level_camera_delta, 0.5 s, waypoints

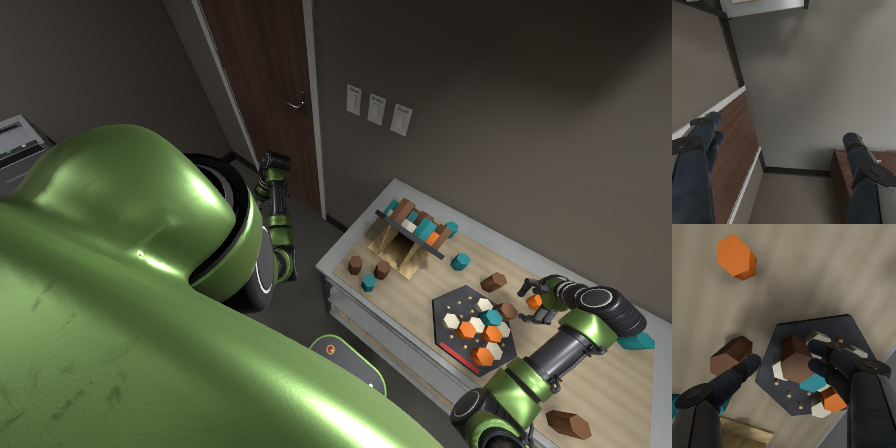R 571 714 171, 0 100 -1, -20 -2 -98, 50, tips 0 -34 145, 12 34 146, -12 34 147. L -265 762 594, -5 97 23, -75 11 -66, 126, tips 0 75 145, 12 -74 147, -12 -74 147. Base. Camera 849, 0 84 54, 100 0 0

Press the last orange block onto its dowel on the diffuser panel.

R631547533502530500506t500497501i500502500m500503500 L501500500500500500500 B500500500
